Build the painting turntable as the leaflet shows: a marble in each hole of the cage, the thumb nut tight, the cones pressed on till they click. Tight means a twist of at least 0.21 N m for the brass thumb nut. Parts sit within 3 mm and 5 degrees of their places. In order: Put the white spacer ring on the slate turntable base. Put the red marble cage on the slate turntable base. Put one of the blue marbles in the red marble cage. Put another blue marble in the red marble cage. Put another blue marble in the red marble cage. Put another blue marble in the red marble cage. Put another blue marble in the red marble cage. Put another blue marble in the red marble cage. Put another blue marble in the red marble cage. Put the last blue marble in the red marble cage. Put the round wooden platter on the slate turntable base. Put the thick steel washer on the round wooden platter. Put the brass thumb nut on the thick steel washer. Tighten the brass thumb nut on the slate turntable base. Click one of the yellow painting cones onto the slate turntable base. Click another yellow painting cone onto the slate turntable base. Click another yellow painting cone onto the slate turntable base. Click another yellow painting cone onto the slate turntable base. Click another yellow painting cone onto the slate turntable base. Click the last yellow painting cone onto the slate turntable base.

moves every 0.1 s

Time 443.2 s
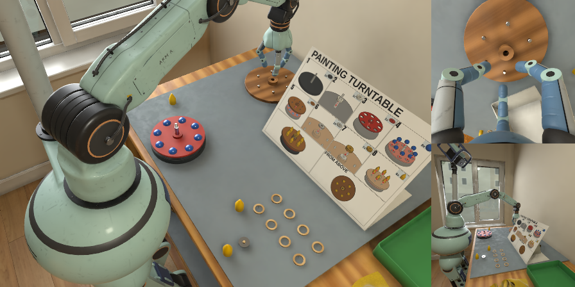C549 R545685495500600500584500445047t500469647i527516647m472516646e492589433

R507506512500514500500
R504509507500511500500
R502507503
R501502501501502499500
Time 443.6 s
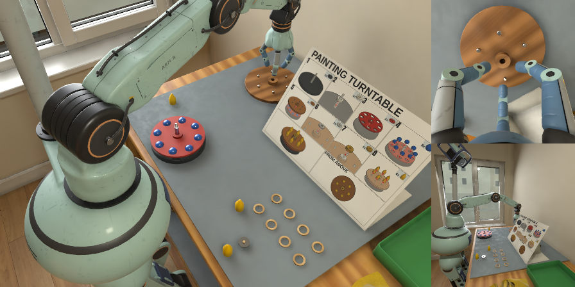C549 R547687498500600499576500435047t500469647i527516647m472516646e493597435

R500500500
R500500500500500500500
hold
hold
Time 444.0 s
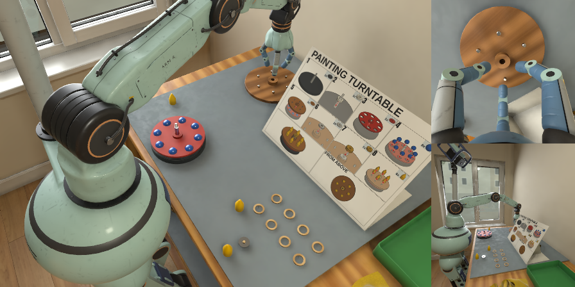C549 R547687498500600500576500434047t500469647i527516647m472516646e493597435

R499511500
R499522500
R500526500
R500525500
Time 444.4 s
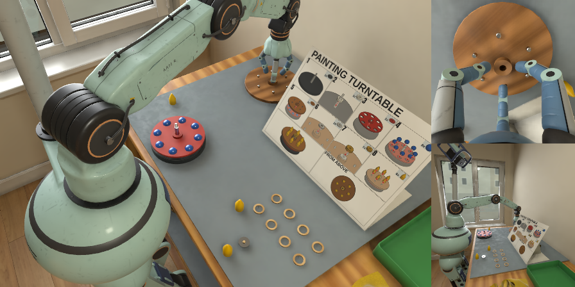C549 R547696498500600499576500434047t500469647i527516647m472516646e494602436

R500520500
R500514500
R500507500
hold
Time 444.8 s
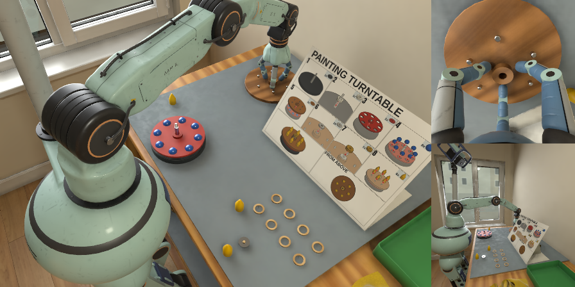C549 R547701498500600500576500434047t500469647i527516647m472516646e494606437

hold
Rt500505500i496497500m504498500
hold
Rt500505500i496498500
Rt500505500i495498500m504498500
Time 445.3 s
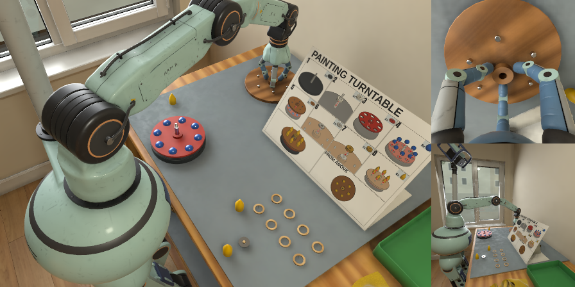C549 R547701498500600500576500434039t500474647i524513647m476514646e494606437

Rt500505500i495498500
Rt500505500i496497500m504498500
Rt500499500i500499500m504498500
Rm504498500
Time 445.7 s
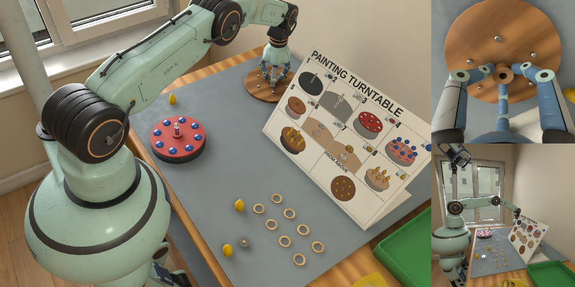C549 R547701498500600500576500434033t500476647i521512647m480512647e494606437

Rt500506498i493496497m504497498
R500501500t500516494i483491492m513492493
Rt500519492i479488489m517490490
Ri481488490
Rt500516493
Rm516489491
hold
R500499500
R500496500
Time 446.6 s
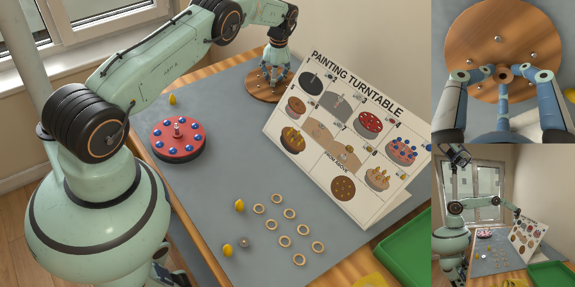C549 R547701498500600500576500434028t500478646i519512646m481511646e494606437

R500492500
R500486500t500518491i480486488m518488489
R500482500t500521490i477484486m521486487
R500486500t500522489i475483484m523485486
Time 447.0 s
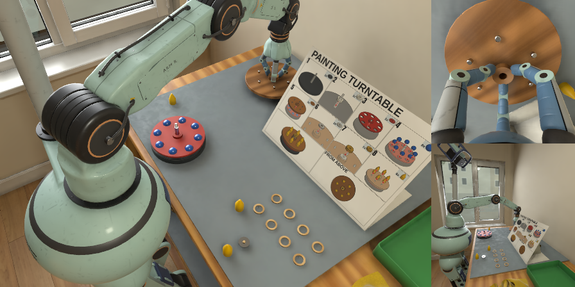C549 R547695498500600500576500435028t500478646i519512646m481511646e494602436

hold
hold
hold
B496499500
B484496499
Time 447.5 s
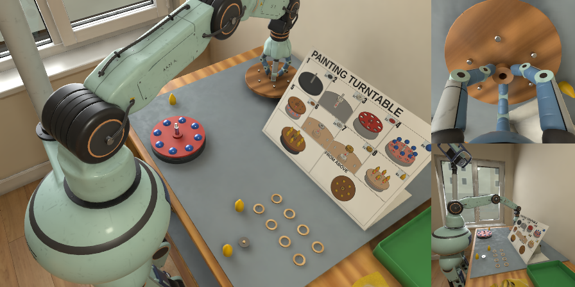C549 R547695498500600500576500435028t500478646i519512646m481511645e493601436

B469491499
B457488499
B453487499
Ri476482484 B455488498
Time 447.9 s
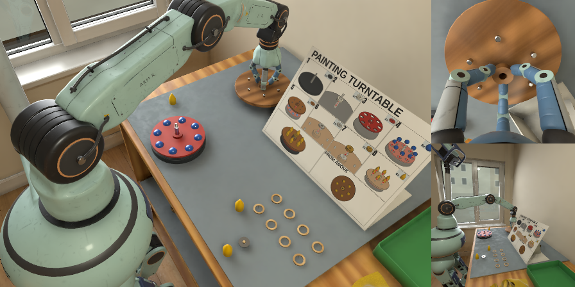C549 R535695484500600500575500434028t500478646i519512646m481511645e482602423

B467491498
B484496499
hold
hold
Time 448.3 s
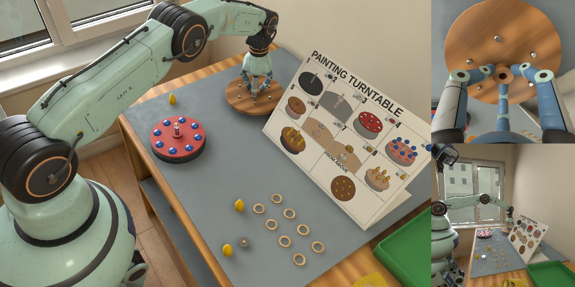C549 R528695477500600500575500434028t500478646i519511646m482511645e475601416

hold
hold
Rm522484486
hold
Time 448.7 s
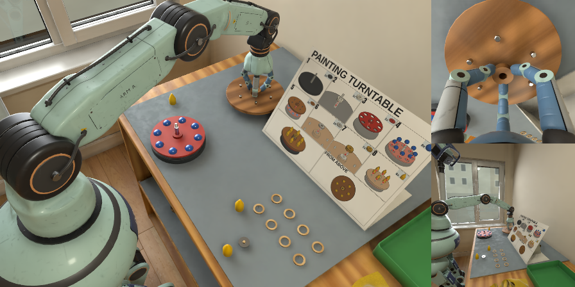C549 R529695478500600500575500434028t500478646i519511646m482511645e476601416

hold
R493489494500498500500
R484480486500495500500
R474477478500493500500
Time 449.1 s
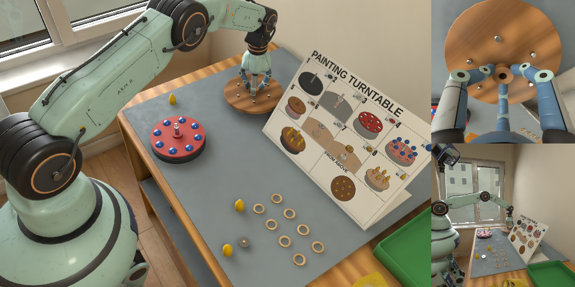C549 R526691475500600500578500437028t500478646i519511646m482511645e474592415

R468481473500492500500
R465481472500490500500
R464482471499489501500i477481484
R464483472499489501500
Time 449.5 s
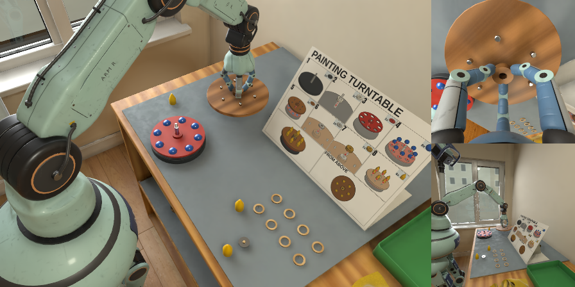C549 R511683463501600500586500449028t500478646i519511646m482511645e466569408

R463484472499488501500
R461486471499488501500
R462489471500488501500
R461490471500488501500
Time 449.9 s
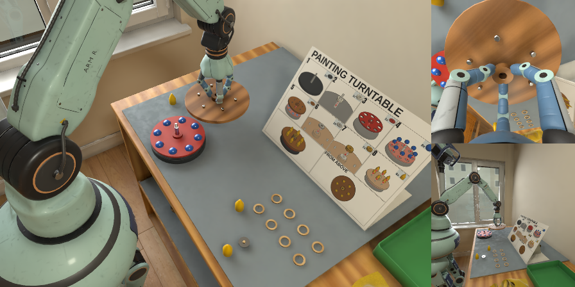C549 R494678451500600501594500465028t500478647i519511646m482511645e457554400

R461491471499489500500
R460493471499490500500
R459495472499490501500m521484486
R462497474499491501500
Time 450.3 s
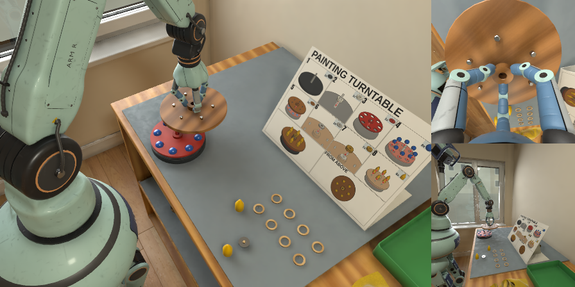C549 R476675438501600500598499480028t500478647i519511646m482511645e448543393

R467501477500492501500
R477507484500495501500
R489511491499497501500
R496508496
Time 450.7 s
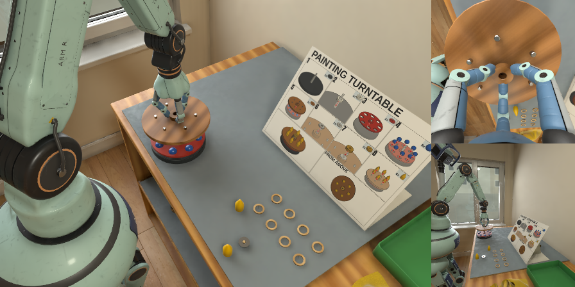C549 R465677431500600500599500489028t500478647i519511646m482511645e444541391

R499502500500500500500
hold
hold
R500503500501500501500
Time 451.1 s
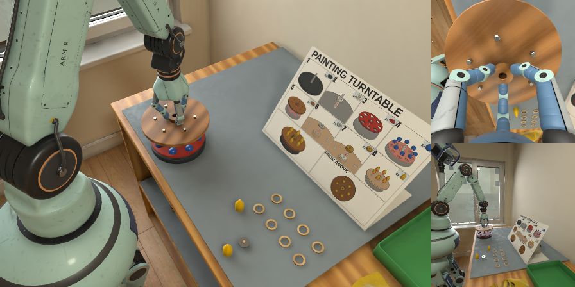C549 R465678431500600500599500489028t500478647i519511646m482511645e444541392

R501508500m520483486
R501511500501500501500
R500510500
R500510499
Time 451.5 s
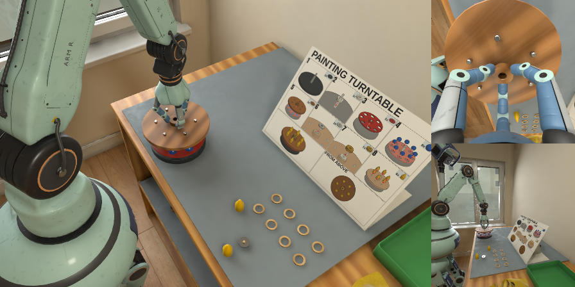C549 R465682431499600501599501489028t500477647i519511646m481510645e446543394

R500510499
hold
hold
hold
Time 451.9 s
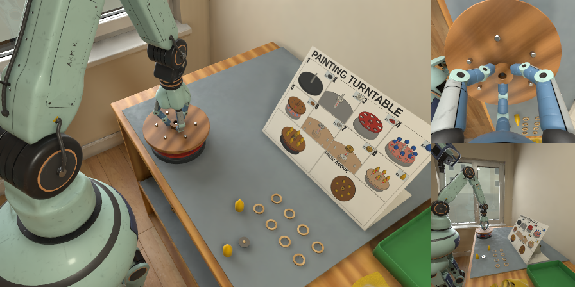C549 R465685431499600501599501489028t500477647i519511646m481510645e447545396

hold
R500506500
R500513500
R500513500t500523488i478481485m520484487
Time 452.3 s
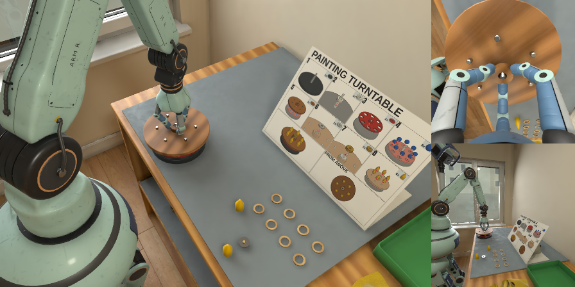C549 R465689431499600501599501489028t500477647i519511646m481510645e449547398

R500507500
R500503499
hold
hold
hold
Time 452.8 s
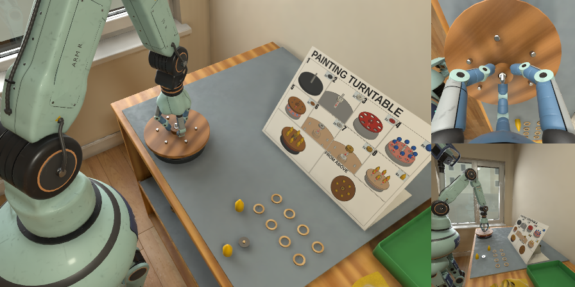C549 R465690431499600501599501489028t500477647i519510646m482510645e449548399

R500500500500499500500t500512495i488490494m510492495
R500499500500498500500t500501500i499500500m501500500
Rt500498500i502501500m498501500
R500498500t500496500i503502500m497502500
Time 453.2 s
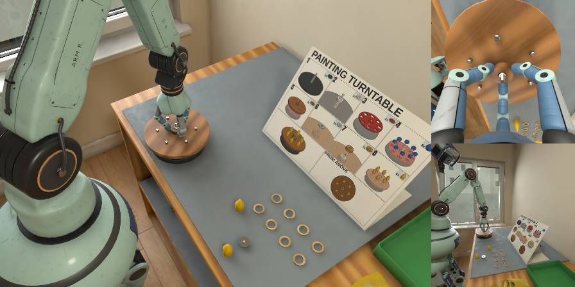C549 R465690431499600501600501491033t500475647i521512647m480511646e449548399

R500493501t500493499i507504499m493504499
R500487501t500493499m493504500
R500485500t500496500i505503500m495503501
R500487499t500499500
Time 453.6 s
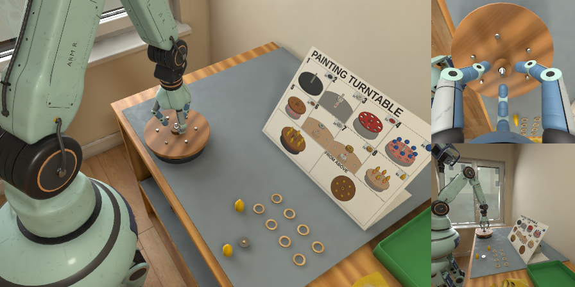C549 R465685431499600502600501491047t500468647i527515646m473515646e448545396

hold
R500498500
hold
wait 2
Rt500493502i506504502m494504502
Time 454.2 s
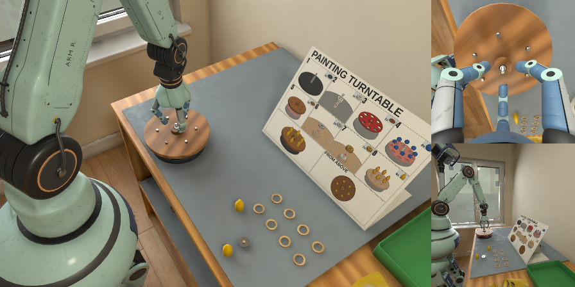C549 R465684431499600501600501491048t500468647i528516646m472516647e447544395

Rt500480504i520512504m480512504
Rt500464503i531518503m466520502
Rt500462499i536520498m465520498
Rt500472496i525515496m475514496
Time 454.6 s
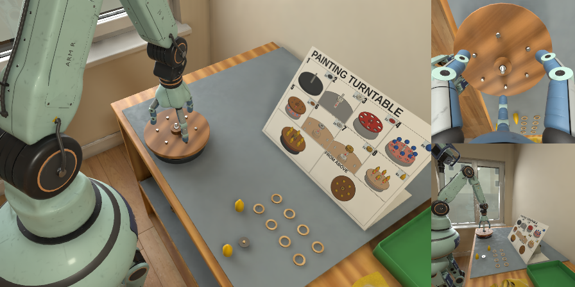C549 R465684431499600501600501491118t500433650i557533650m442534650e447544395

Rt500485496
Rt500493498i505503498
hold
Rt500499500
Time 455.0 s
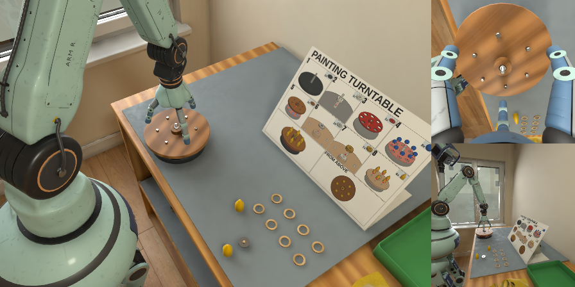C549 R465684431499600501600501491142t500417647i571541647m429541647e447544395

R501500498t500507501i495497500m505497500
R507500486500501500500t500513500i490494500m510494499
R513499472500503500500i490494500
R519500460500506500500t500508499i491495499m508495499
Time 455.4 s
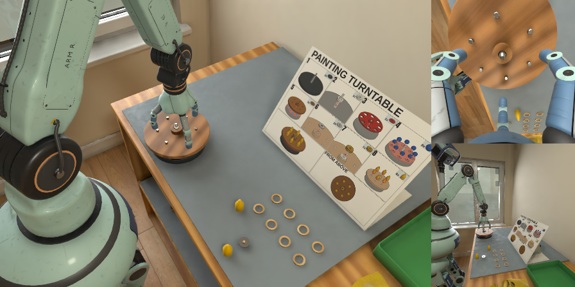C549 R469684423499600502599502488124t500430647i560535647m439535647e449543392

R523502455499507500500t500506500i491495500m510495500
R527504452499508500500t500506500i490494500m511494500
R527505453499508499500t500506500i490494500m511494500
R528506452499509499500t500507500i490494500m510494500
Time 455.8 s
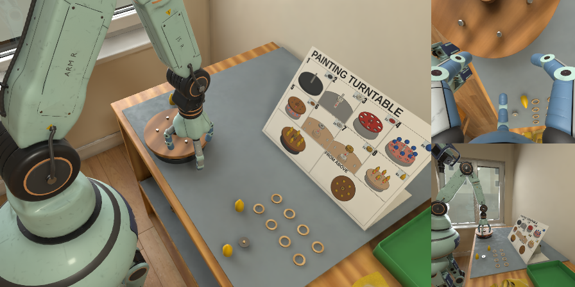C549 R480685402499600501597501476100t500438647i548528647m452528647e456541382

R529506453499509499500t500507500i490494500m510494500
R529506454499509500500t500508499i490494498m510494497
R528505454499509500500t500509500i490494494m510494494
R528504453499509499500t500509500i490494490m511494489
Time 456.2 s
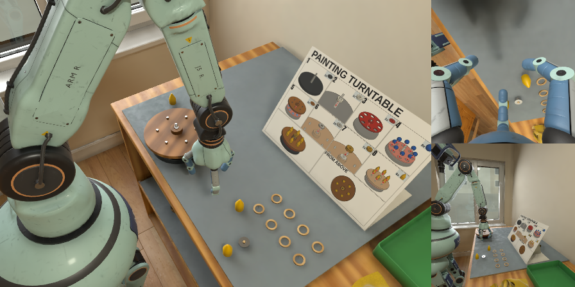C549 R490688384499600501593502464077t500447646i537521644m463521644e465543371

R528504453499509499500t500509500i489494488m511494489
R527504451499509499500t500512494i490494492m510494492
R525504450498508499500t500512491i497498496m503498497
R525504452498508499500t500512488i498499499m503498499
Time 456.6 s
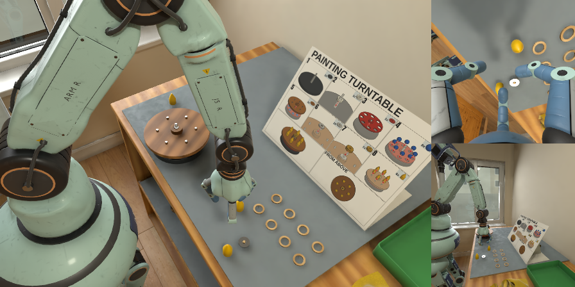C549 R503689360500600501587501451048t500463639i526515633m475514633e472545359

R524506455499507500500t500511491i497499499
R520511463499505500500t500507496i498499499
R514514475499504499500t500500503i493496497m507496497
R508509487t500494503i499499500m501500500
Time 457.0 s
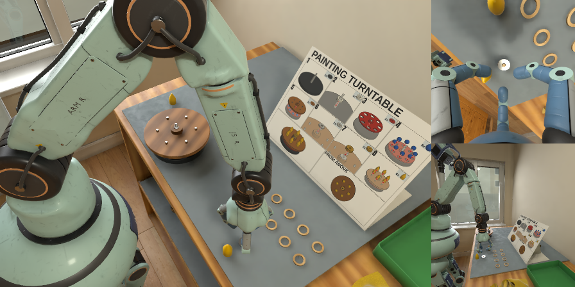C549 R510694345500600501583501444037t500470636i521513631m479512632e479550349

Rt500500498
R500500500t500503496
Rt500504497
R500502500t500504499
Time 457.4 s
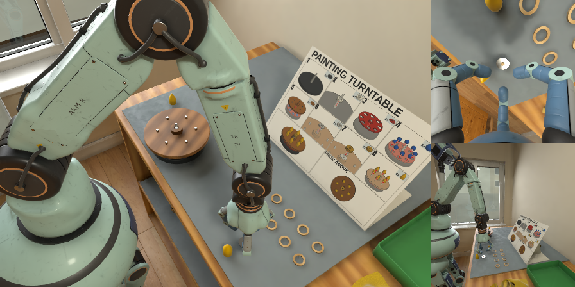C549 R510694345500600500583500444038t500471632i523513632m478513633e479550349

R500510500
R499518501
R499522502
R500522501
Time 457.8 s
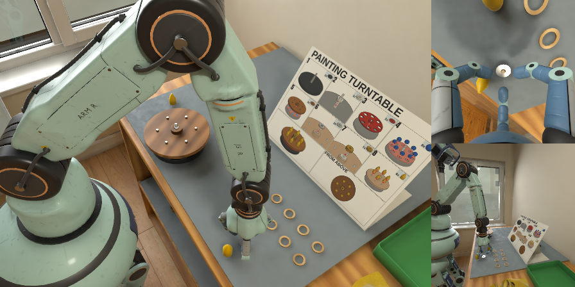C549 R510701345500600500583500444037t500474632i523513632m477513633e484555349

R500517501
R500512501
R500507500500500500500
hold
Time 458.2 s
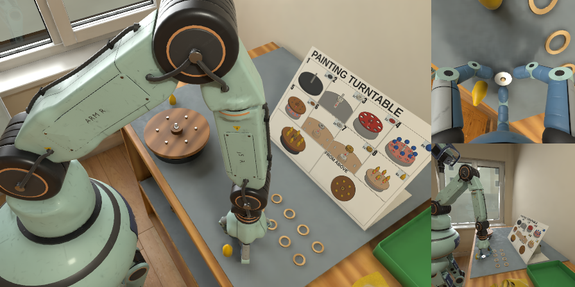C549 R510707346500600500583500444037t500474632i523513632m477513633e488560349

R500500500
Rt500504500i496498500m504497500
hold
Rt500504500i496498500m504497500
Rt500503500i496498500m504497500
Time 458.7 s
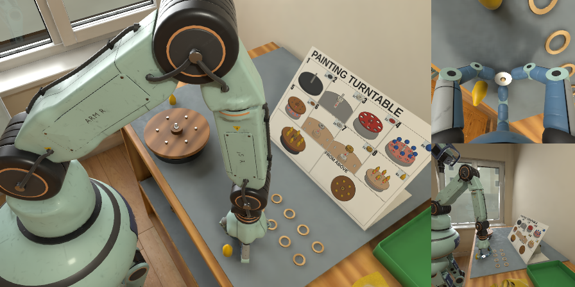C549 R510706346500600500583500444028t500478632i519511632m481511633e488560349

Rt500503500i496498500m504498500
Rt500503500i496497500m505498500
Rt500503500i501500500m501500500
Rt500499500i499499499m501499499
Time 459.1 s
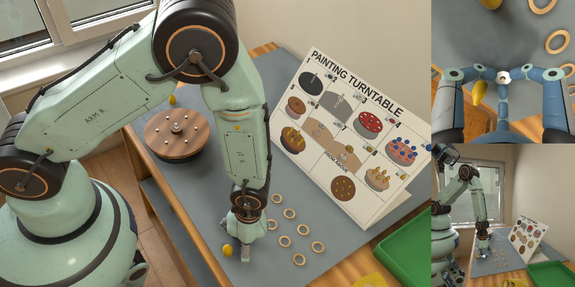C549 R510706346500600500583500444023t500481633i517510633m484510633e488560349

Rt500501499i496498498m504498497
Rt500502498i494497497m506497496
hold
Ri496497498m505497497
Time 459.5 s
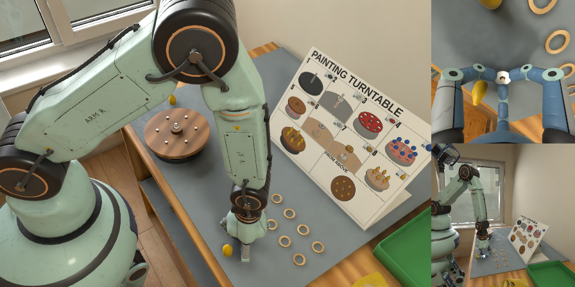C549 R510706346500600500583500444022t500481632i516509632m484509632e488560349

Rm506496497
Rt500503499i495497497
hold
R500500500
R500496500
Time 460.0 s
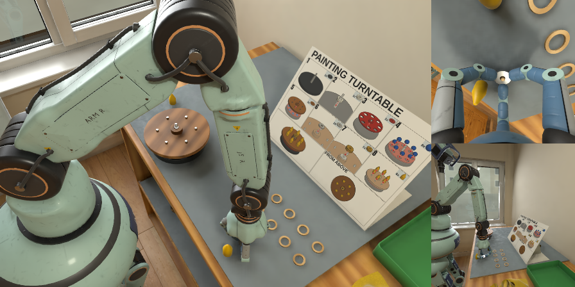C549 R510706346500600500583500444022t500481632i516509632m484509633e488560349

R500490500
R499483500
R499480501
R499486501
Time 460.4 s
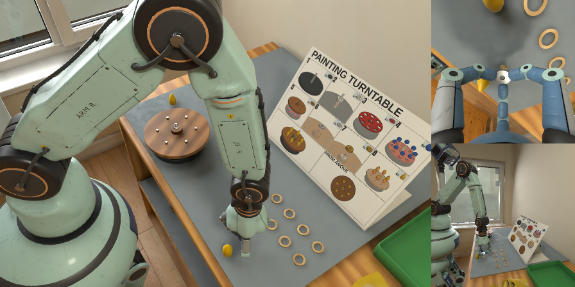C549 R510700346500600500583500444021t500480633i516509632m484509633e483554349

hold
hold
hold
R493491512
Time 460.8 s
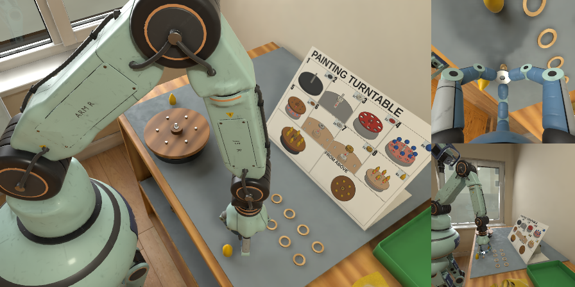C549 R509698346500600500583500444021t500480633i516509632m484509633e483554349

R486483525
R480483537
R476488545
R475490548
